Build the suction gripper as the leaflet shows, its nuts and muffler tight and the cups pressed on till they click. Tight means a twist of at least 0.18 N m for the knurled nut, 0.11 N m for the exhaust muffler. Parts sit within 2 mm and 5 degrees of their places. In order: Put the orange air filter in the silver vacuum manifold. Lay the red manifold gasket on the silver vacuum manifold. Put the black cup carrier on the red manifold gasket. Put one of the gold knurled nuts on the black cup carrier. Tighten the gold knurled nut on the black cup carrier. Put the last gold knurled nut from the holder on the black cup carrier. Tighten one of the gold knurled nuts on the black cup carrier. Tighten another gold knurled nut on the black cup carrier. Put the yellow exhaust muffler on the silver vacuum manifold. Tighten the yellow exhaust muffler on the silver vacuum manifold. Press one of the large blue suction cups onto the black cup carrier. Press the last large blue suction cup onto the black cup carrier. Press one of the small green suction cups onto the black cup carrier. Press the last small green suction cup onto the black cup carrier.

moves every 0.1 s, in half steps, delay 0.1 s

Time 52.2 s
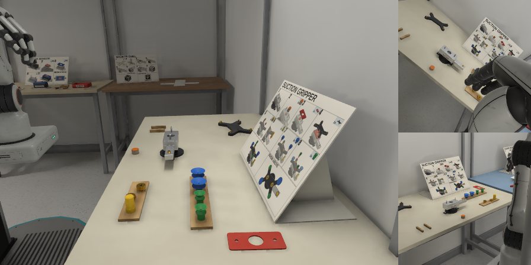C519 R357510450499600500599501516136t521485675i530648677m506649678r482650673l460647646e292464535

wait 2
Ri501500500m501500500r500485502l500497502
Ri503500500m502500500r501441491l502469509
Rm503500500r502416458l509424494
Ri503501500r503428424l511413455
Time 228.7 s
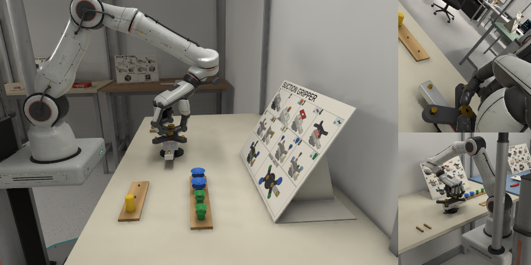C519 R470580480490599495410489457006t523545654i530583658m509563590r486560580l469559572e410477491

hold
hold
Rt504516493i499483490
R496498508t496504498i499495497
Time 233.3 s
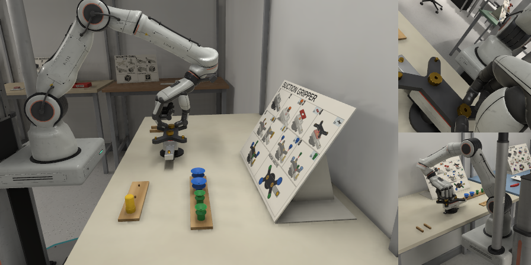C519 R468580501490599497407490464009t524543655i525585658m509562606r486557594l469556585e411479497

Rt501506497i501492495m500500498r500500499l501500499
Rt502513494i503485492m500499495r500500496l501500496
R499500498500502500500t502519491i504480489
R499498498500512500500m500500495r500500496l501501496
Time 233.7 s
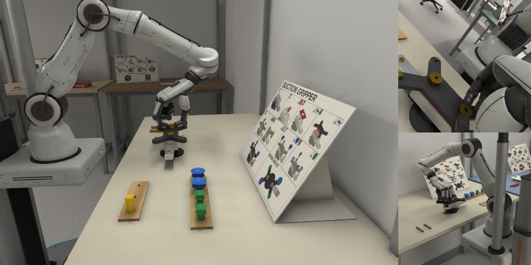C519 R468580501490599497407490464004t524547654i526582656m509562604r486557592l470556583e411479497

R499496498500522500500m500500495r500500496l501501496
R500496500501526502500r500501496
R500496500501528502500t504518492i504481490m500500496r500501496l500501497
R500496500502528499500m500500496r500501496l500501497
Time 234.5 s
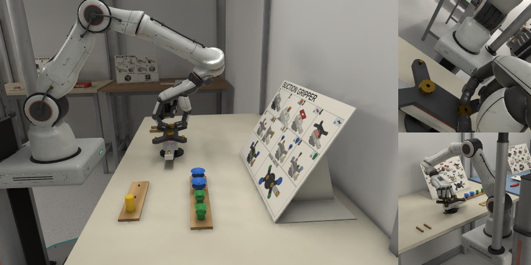C519 R468580501489599500401489498004t520547654i533582657m509562593r486558583l470558575e414480493

R498498494502526499500t508518492i491482489m500502498r499502498l500501498
R498498497502528499500t510519491i490482488m500501498
R495496503502528499500t505517492i490488492r499502499
R496496508502528499500t503518492i494484490
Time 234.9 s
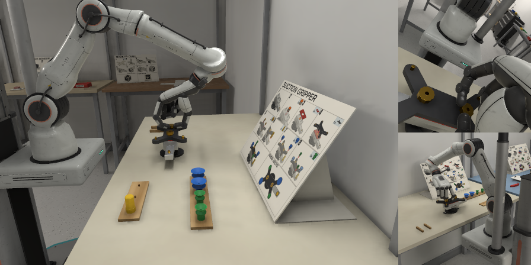C519 R469580500490599502402490519001t524549653i536579656m509564590r486560580l469559572e414480490

R501494519502526499500t499513495i502482490
R505492521500516500500t498512495
Ri503484492
Rt497511496i503484492
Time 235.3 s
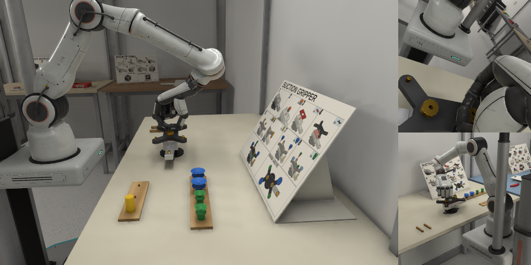C519 R467580498491599504407490535000t530558650i527575654m509564588r486560579l469560572e412479486

hold
R510494522t497511495r500501500
Rt496504498i501493495m500499504r500499502l501499502
Rt494490503i498509500m500499508r500498505l502497508
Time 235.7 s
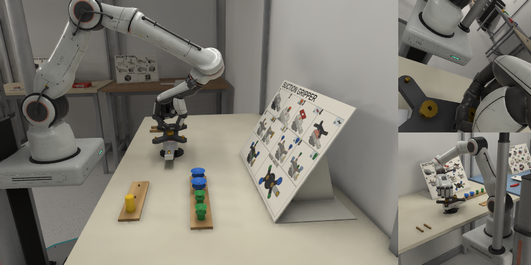C519 R467580498491600505407490536000t531559652i528573655m509564588r486561579l469560572e412478486

Rt493482502i497518501m500496512r500497511l501498508
Rt493480502i497520501m500498511r500498507l501498510
Rt492482502i497516500m500500509l500499506
Rt495489501i498508500r500500503l500498504
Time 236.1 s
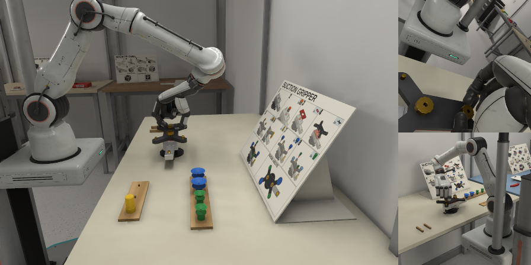C519 R468580501491599505407490536011t526543654i525590656m509560600r486557589l470557581e413479487

Rt499498501i499501501l500499502
R497498499500494500500t501502500i500497500r500500504
R496498501500460500500t502504500
R496498501500422500500
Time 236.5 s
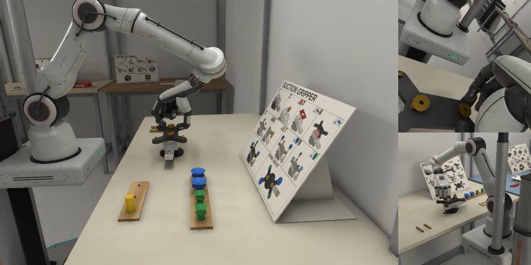C519 R469580501491599504406490534022t522536655i524597657m509561605r486557592l469555585e413479488

R494500502500406500500
R496502501498410501500
R497502499497442502500
Ri500497500
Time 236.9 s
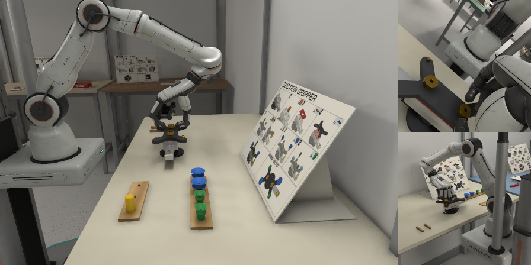C519 R468580501490600499404491472019t524538655i524595656m509561605r486557594l469555585e412479496

Rt500503500i500495500
Ri501495500
R496500498t501503500i501495500
R496500498500500500500t501503500i501494500
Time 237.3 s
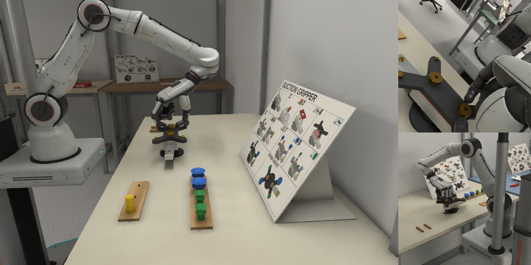C519 R468580501490599497407489464015t524540655i524592657m509561605r486557594l469555585e412479497

Ri500495500
Rt500503500i500494499
Rt500503500i500494499
Rt500504500i501494499
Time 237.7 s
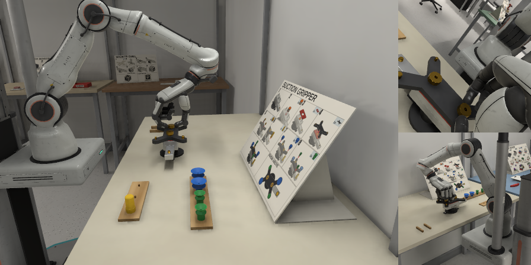C519 R468580501490599497407489464010t525543655i525587657m509561605r486557594l469555585e412479497

Rt500505500i501494500
Rt500500499i500499499
Rt501507497i501493496m500500498r500500498l501501498
R499500498500502500500t501515494i502484492m500499495r500500496l501501496
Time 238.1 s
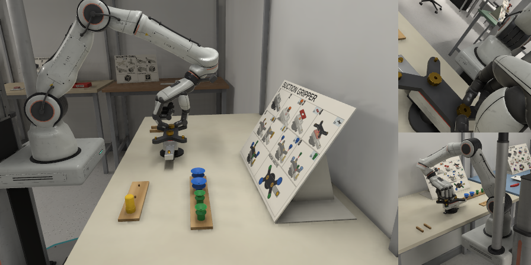C519 R468580501490599497407489464007t525544655i526584658m509562606r486557594l469555585e412479497

R499498498500512500500t502520492i504480489r500500496
R500496500500522500500m500500495r500500496l501501496
R500496500500526500500m500500495r500500496l501501496
R501496497500526500500i500481489r500500496
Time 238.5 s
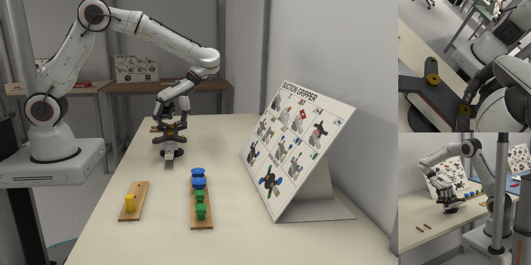C519 R468580501489599497404489475004t524547654i530582657m509562600r486557589l470557580e413480496

R501496497502526499500m500500496r500501496l500501497
R499498496502526499500t504519492m500500496r500501496l500501497
R501498494502528499500
R501496494502528499500t507519492i493481489m500500496r499501496l500501497
